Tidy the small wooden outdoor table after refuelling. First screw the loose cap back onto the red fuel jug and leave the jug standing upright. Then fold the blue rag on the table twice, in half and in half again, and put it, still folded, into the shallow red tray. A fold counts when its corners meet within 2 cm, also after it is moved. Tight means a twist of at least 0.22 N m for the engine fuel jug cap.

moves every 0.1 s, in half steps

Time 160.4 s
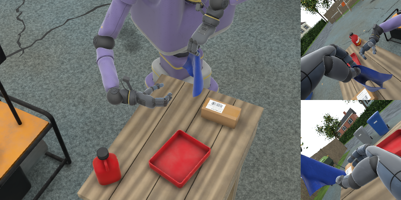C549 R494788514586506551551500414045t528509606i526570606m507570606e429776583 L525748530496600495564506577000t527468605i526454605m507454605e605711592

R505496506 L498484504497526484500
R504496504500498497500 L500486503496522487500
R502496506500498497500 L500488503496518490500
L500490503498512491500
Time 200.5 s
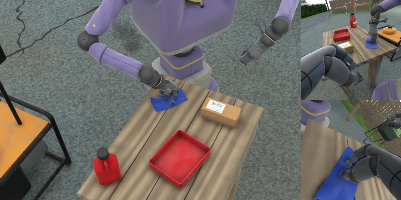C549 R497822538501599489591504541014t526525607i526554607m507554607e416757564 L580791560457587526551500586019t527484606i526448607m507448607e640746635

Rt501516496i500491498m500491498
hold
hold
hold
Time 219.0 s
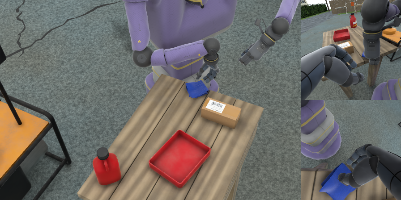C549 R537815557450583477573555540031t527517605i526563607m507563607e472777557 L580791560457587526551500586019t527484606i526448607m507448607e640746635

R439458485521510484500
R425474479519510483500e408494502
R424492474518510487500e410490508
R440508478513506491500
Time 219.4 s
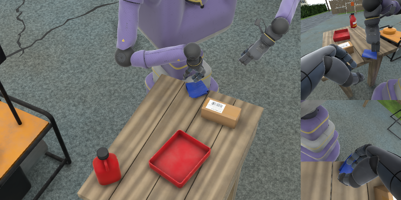C549 R521811553458591493582541541031t527517605i526563607m507563607e454775557 L580791560457587526551500586019t527484606i526448607m507448607e640746636

R463518485507502493500
R482526492503502497500
R495526494
R502522496
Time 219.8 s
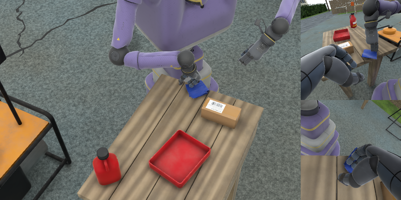C549 R518817551460592496583538541031t527517605i526563607m507563607e447774558 L580791560457587526551500586019t527484606i526448607m507448607e640746635

R503518497
R501514499
R500510500
R500506500
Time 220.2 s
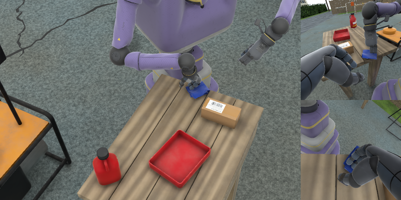C549 R519820550461592496583538541030t527517605i526562606m507562606e448775559 L580791560457587526551500586019t527484606i526448607m507448607e640746635

hold
hold
hold
R497496500
R496490501
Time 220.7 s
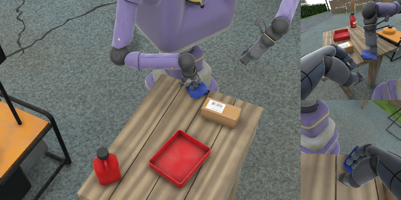C549 R519820550461592496583538541030t527517605i526562606m507562606e448775559 L580791560457587526551500586019t527484606i526448607m507448607e640746635

R497480503497500503500
R502472506493498507500
R515462511488494511500
R525458516484492515500
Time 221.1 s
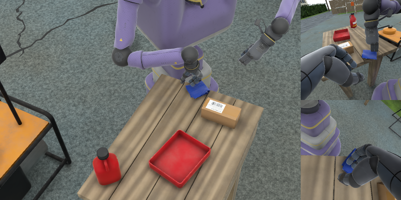C549 R520813551456589488579545541031t527517605i526563607m507563607e451774557 L580791560457587526551500586019t527484606i526448607m507448607e640746635

R534464518482492516500
R537476518485492513500
R525486513
R507494505497498503500
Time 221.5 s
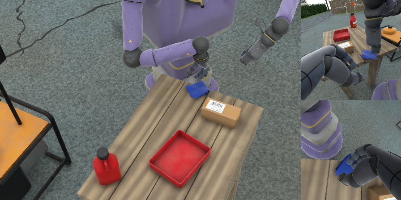C549 R527809554450584479574555540031t527517605i526563607m507563607e462775554 L580791560457587526551500586019t527484606i526448607m507448607e640746635

hold
hold
R495500494504504496500
R488502484509508489500
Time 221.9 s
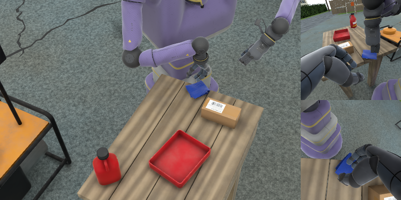C549 R526809552451585481575552539031t527517605i526563607m507563607e461775554 L580791560457587526551500586019t527484606i526448607m507448607e640746636

R480504475512510484500
R476506467514512480500
R475506463517516477500
R474506462517516477500
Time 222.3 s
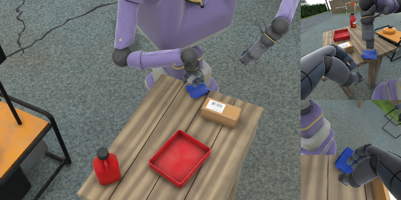C549 R521811545464593496586535536031t527517605i526563607m507563607e451773555 L580791560457587526551500586019t527484606i526448607m507448607e640746636

R477510462515516478500
R481518466515514481500
R485524471514512482500
R489528475509512486500
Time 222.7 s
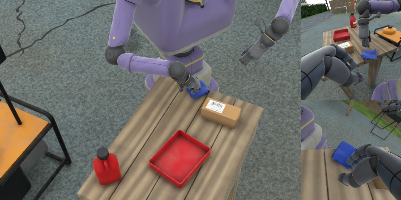C549 R518816538477597510594519530031t527517605i526563607m507563607e443772558 L580791560457587526551500586019t527484606i526448607m507448607e640746636

R493524483505510490500
R495516488505506493500
hold
R500500500
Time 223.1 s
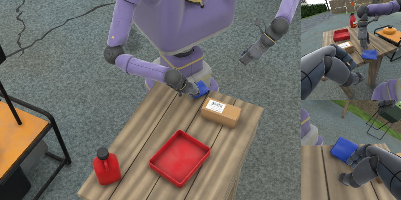C549 R517819536482597513595514526031t527517605i526563607m507563607e442773559 L580791560457587526551500586019t527484606i526448607m507448607e640746635

hold
hold
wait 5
R500502503
R501510501
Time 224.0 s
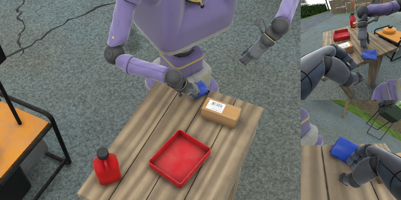C549 R517820536482597513595514526031t527517605i526563607m507563607e442773559 L580791560457587526551500586019t527484606i526448607m507448607e640746635

R503514500
R503512500
R501510501
hold
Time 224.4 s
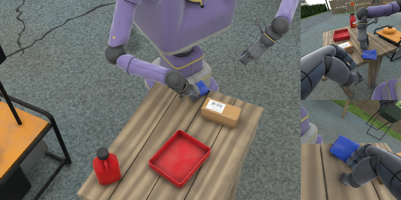C549 R518822536482598513595514526029t527517605i526562606m507561606e443773559 L580791560457587526551500586019t527484606i526448607m507448607e640746635

R497504500i500503501m500503501
R500502497i500505501m500505501
R503500495i500507502m500507502
R505500493i500508502m500508502
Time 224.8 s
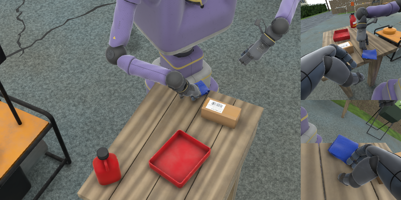C549 R519822535482598513595514526032t527517605i526564607m507564607e444773559 L580791560457587526551500586019t527484606i526448607m507448607e640746635

R505502493i500507502m500507502
R504502496
R503502497i500503501m500503501
Ri500499500m500499500
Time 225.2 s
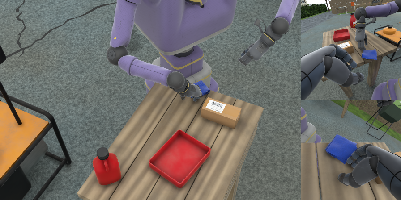C549 R520821534482598513595514526034t527517605i526566608m507566608e445773558 L580791560457587526551500586019t527484606i526448607m507448607e640746635

Ri500497499m500497499
hold
hold
R497494503492500500500
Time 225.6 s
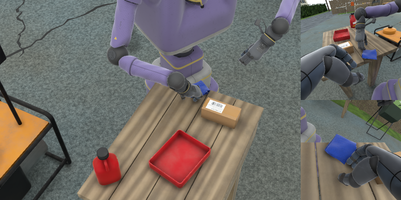C549 R520822533482598512595514526032t527517605i526564607m507564607e446773558 L580791560457587526551500586019t527484606i526448607m507448607e640746635

R497486505483498496500i500499500m500499500
R494482508478498493500
R488484508474496489500
R488492511472496487500i500499500
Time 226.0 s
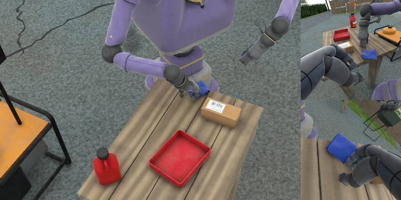C549 R519819534489599494596512526031t527517605i526563607m507563607e439773561 L580791560457587526551500586019t527484606i526448607m507448607e640746635

R489498512474498489500
R494502508483498493500
R497506505492498497500
hold
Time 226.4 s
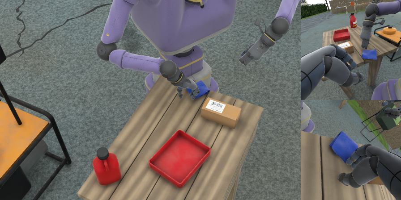C549 R518820535493598483596511526031t527517605i526563607m507563607e434772565 L580791560457587526551500586019t527484606i526448607m507448607e640746635

R497500503
hold
hold
R500502503
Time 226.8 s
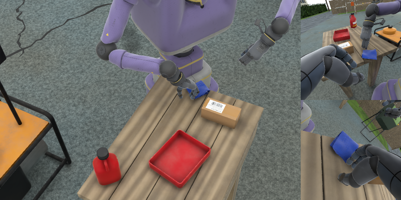C549 R517820535493598483596511526031t527517605i526563607m507563607e433772565 L580791560457587526551500586019t527484606i526448607m507448607e640746635

R501508504
R501508504
hold
R499500501
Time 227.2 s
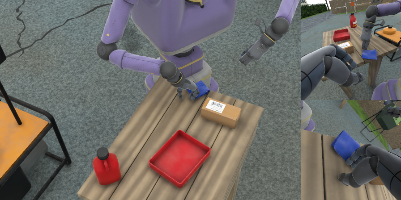C549 R518822536493598483596511526031t527517605i526563607m507563607e434773566 L580791560457587526551500586019t527484606i526448607m507448607e640746635

hold
R501498499
R503498497
R504498496
R504498496
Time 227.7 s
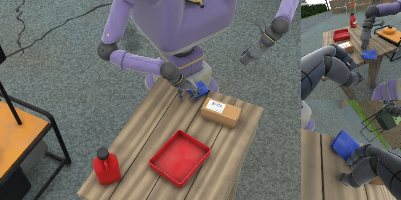C549 R518822535493598484596511526030t527517605i526563607m507563607e435773565 L580791560457587526551500586019t527484606i526448607m507448607e640746635

hold
R500498500
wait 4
R499498501
hold
R499500501
hold
hold
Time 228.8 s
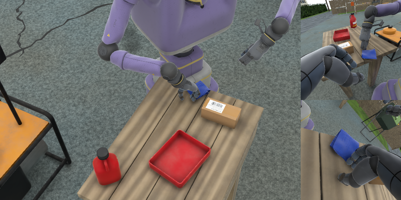C549 R519822534494598483596511526030t527517605i526563606m507563607e435773565 L580791560457587526551500586019t527484606i526448607m507448607e640746635

R496492501501500499500i500499499m500499499
R497482503502500496500
R502472506503494495500
R511466512505488493500
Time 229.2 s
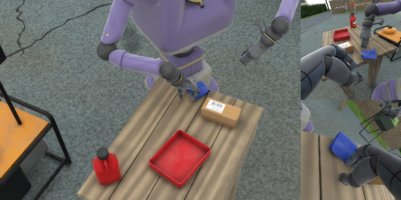C549 R518819535496599485596508528029t527517605i526562606m507562606e434772564 L580791560457587526551500586019t527484606i526448607m507448607e640746635

R528472526509480492500
R543484542512472492500
R547498547512470492500
R543508542510472494500
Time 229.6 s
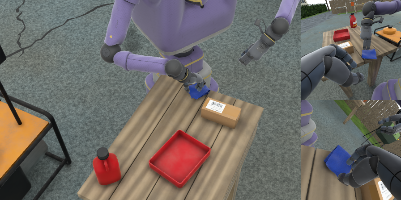C549 R527816542504600493589500545029t527517605i526562606m507562606e439773561 L580791560457587526551500586019t527484606i526448607m507448607e640746635

R528518529506480495500
R512520513503488497500
R502518506
R501514501
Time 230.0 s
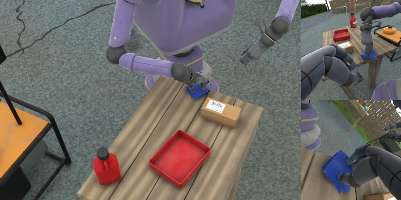C549 R531820546507600497584496555029t527517605i526562606m507562606e444775561 L580791560457587526551500586019t527484606i526448607m507448607e640746635

R500510500
R499504501
hold
hold
hold
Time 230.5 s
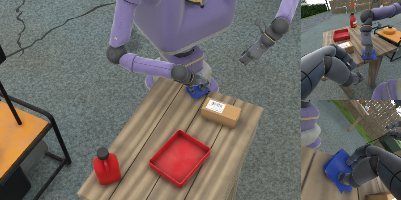C549 R531822546507600497584496554029t527517605i526562606m507562606e444775562 L580791560457587526551500586019t527484606i526448607m507448607e640746636

R500502503497500503500
R501502501497500505500
hold
hold
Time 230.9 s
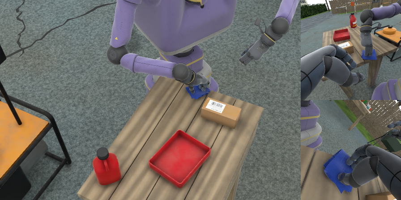C549 R531822546504600495584499555029t527517605i526562606m507562606e445775561 L580791560457587526551500586019t527484606i526448607m507448607e640746635

R499500501500508500500
R499502501500518500500
R497500503500526500500
R497500503500532500500
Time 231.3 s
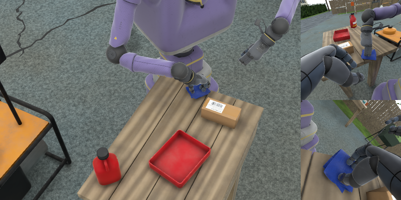C549 R531822546503600495589499545029t526517605i526562606m507562606e443776563 L580791560457587526551500586019t527484606i526448607m507448607e640746635

R497502503500536500500
R497502505500538500500
R498500507500538500500
R498500507499538499500
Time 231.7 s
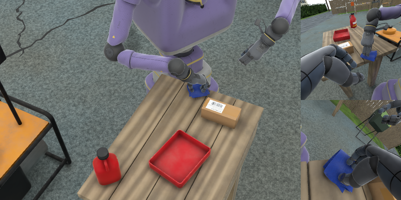C549 R530822546501600494598500519029t526517605i526562606m507562606e441778570 L580791560457587526551500586019t527484606i526448607m507448607e640746635

R497502505499540499500
R498502507501540499500
R498502507501538499500
R498502507500538500500
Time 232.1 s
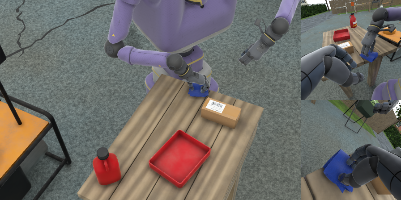C549 R530822547500600494600499490029t526517605i526562606m507562606e440781579 L580791560457587526551500586019t527484606i526448607m507448607e640746635

R498502510500538500500
R498500510500538500500
R498502507500532500500
R500502506499526499500
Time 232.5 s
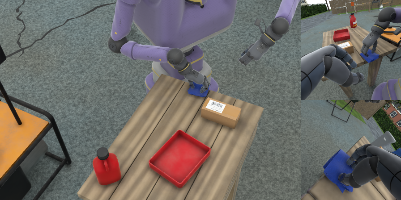C549 R530822548498600494594500465029t525517605i526562605m507562605e443784590 L580791560457587526551500586019t527484606i526448607m507448607e640746635

R498502504499516499500
hold
hold
R500496503
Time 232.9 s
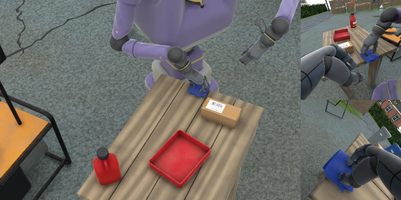C549 R530822548498600494591499458029t526517605i526562605m507562605e444785593 L580791560457587526551500586019t527484606i526448607m507448607e640746635

R500488503
R501474504501498501500
R505464506503494503500
R505474506502484506500
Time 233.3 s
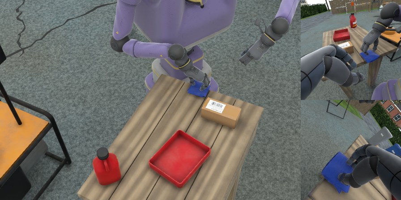C549 R531817549497600495592501460029t526517605i526562606m507562606e445785591 L580791560457587526551500586019t527484606i526448607m507448607e640746635

R504486504501474510500
R501494501500482508500
R500496503500494503500
hold
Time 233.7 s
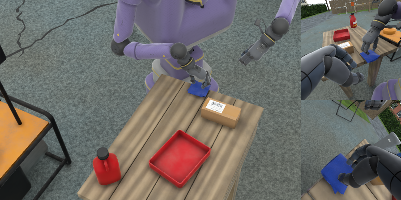C549 R531816549493600495596506472029t526517605i526562605m507562606e446785585 L580791560457587526551500586019t527484606i526448607m507448607e640746635

hold
hold
Rt501489500i500493501m500493501
Rt501488500
Ri500493502m500493502
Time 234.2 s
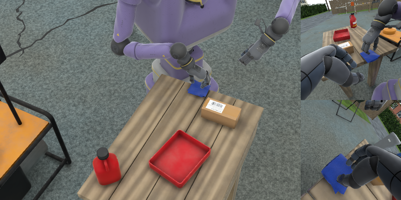C549 R531816550493600495596505472031t527510606i526557606m507557606e446785585 L580791560457587526551500586019t527484606i526448607m507448607e640746635

Ri500493500m500493500
hold
hold
hold
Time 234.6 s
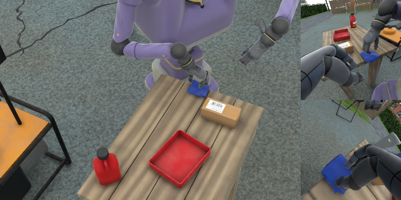C549 R531816550493600495596505472030t527505605i526550606m507550606e446785585 L580791560457587526551500586019t527484606i526448607m507448607e640746635

hold
hold
R501498504500492503500
R502496506500484506500
R505496506501476510500
